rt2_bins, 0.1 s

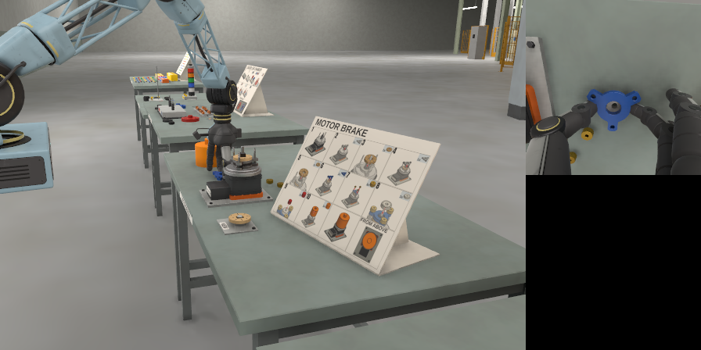R 708 372 27, 0 0 -100, 13 99 0, 51, tips 0 -38 176, 30 96 176, 0 36 178, -30 105 172. Base. Camera 186 -1097 472, 40 87 -28, 91 -42 0

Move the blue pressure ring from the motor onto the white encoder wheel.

0 128 128 128 128 128 128 194 128 120 130 128 128 128 128 140 132 128 126 129 128 128 128
